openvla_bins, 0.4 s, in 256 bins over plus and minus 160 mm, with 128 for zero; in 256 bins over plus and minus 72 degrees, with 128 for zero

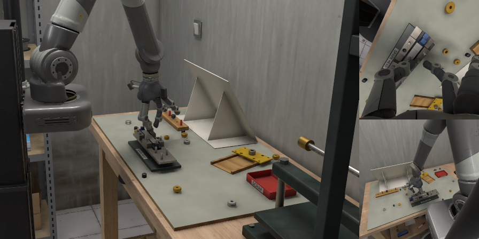R -101 16 1818, 2 92 39, 54 -33 77, 19, tips 0 -22 176, 30 124 157, 0 20 178, -30 124 157. Base. Camera 707, 3 -95 -32

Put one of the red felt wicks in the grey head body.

135 104 137 128 119 125 32 128 128 128 128 129 127 128 128 128 128 128 128 128 128 128
